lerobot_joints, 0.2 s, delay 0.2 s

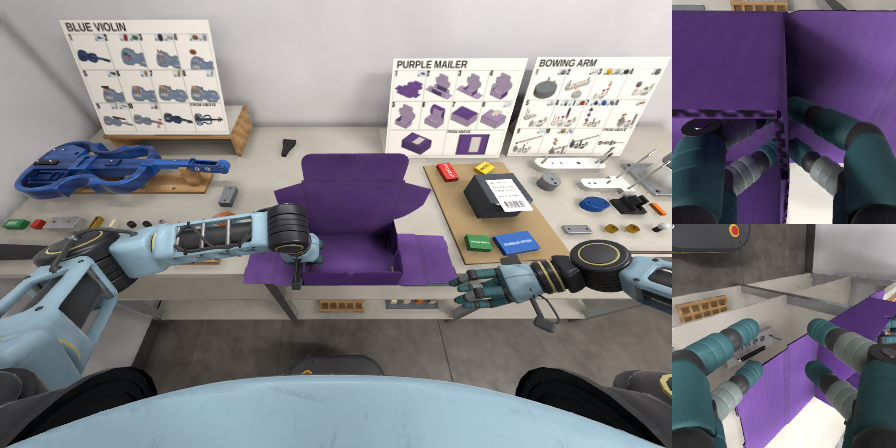R joints 43 105 -80 122 141 -52 -107, 282 -282 46, 0 74 -67, 0 67 74, 34, tips 19 -25 131, 19 24 131, -19 25 131, -19 -25 131. L joints 57 37 -80 125 47 -93 -7, 388 77 21, 27 0 -96, 0 100 0, 0, tips 18 7 128, 19 -6 128, -19 -5 127, -19 8 128. Torso joints 702. Base. Head 0 55. Camera 123 -2 542, 57 0 -82, 0 -100 0
{"right_j1.pos": 43.2, "right_j2.pos": 104.8, "right_j3.pos": -79.8, "right_j4.pos": 121.9, "right_j5.pos": 140.7, "right_j6.pos": -52.2, "right_j7.pos": -107.4, "right_grip.pos": 30, "right_thumb_x.pos": 18.6, "right_thumb_y.pos": -25.4, "right_thumb_z.pos": 131.4, "right_index_x.pos": 18.6, "right_index_y.pos": 24.5, "right_index_z.pos": 130.6, "right_middle_x.pos": -18.6, "right_middle_y.pos": 24.7, "right_middle_z.pos": 130.9, "right_ring_x.pos": -18.6, "right_ring_y.pos": -25.1, "right_ring_z.pos": 131.3, "left_j1.pos": 57.4, "left_j2.pos": 37.1, "left_j3.pos": -80.5, "left_j4.pos": 124.5, "left_j5.pos": 47.1, "left_j6.pos": -93.3, "left_j7.pos": -7.2, "left_grip.pos": 0, "left_thumb_x.pos": 18.1, "left_thumb_y.pos": 7.5, "left_thumb_z.pos": 128.5, "left_index_x.pos": 18.6, "left_index_y.pos": -6.1, "left_index_z.pos": 127.8, "left_middle_x.pos": -18.6, "left_middle_y.pos": -5.3, "left_middle_z.pos": 127.5, "left_ring_x.pos": -18.6, "left_ring_y.pos": 8.5, "left_ring_z.pos": 128.1, "t1.pos": 702.2, "forward.pos": 0.0, "left.pos": 0.0, "turn_left.pos": 0.0, "pan.pos": 0.1, "tilt.pos": 55.0}

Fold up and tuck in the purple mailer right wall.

{"right_j1.pos": 43.2, "right_j2.pos": 104.8, "right_j3.pos": -79.6, "right_j4.pos": 122.0, "right_j5.pos": 140.7, "right_j6.pos": -52.3, "right_j7.pos": -107.2, "right_grip.pos": 30, "right_thumb_x.pos": 18.6, "right_thumb_y.pos": -24.7, "right_thumb_z.pos": 131.7, "right_index_x.pos": 18.6, "right_index_y.pos": 24.8, "right_index_z.pos": 130.6, "right_middle_x.pos": -18.6, "right_middle_y.pos": 25.2, "right_middle_z.pos": 130.8, "right_ring_x.pos": -18.6, "right_ring_y.pos": -24.8, "right_ring_z.pos": 130.5, "left_j1.pos": 56.3, "left_j2.pos": 37.7, "left_j3.pos": -82.9, "left_j4.pos": 126.5, "left_j5.pos": 41.5, "left_j6.pos": -92.4, "left_j7.pos": -5.2, "left_grip.pos": 0, "left_thumb_x.pos": 19.1, "left_thumb_y.pos": 0.5, "left_thumb_z.pos": 125.5, "left_index_x.pos": 18.6, "left_index_y.pos": 3.9, "left_index_z.pos": 122.8, "left_middle_x.pos": -18.6, "left_middle_y.pos": 6.0, "left_middle_z.pos": 122.9, "left_ring_x.pos": -18.6, "left_ring_y.pos": -3.6, "left_ring_z.pos": 123.5, "t1.pos": 701.4, "forward.pos": 0.1, "left.pos": 0.1, "turn_left.pos": 0.0, "pan.pos": 0.1, "tilt.pos": 54.9}
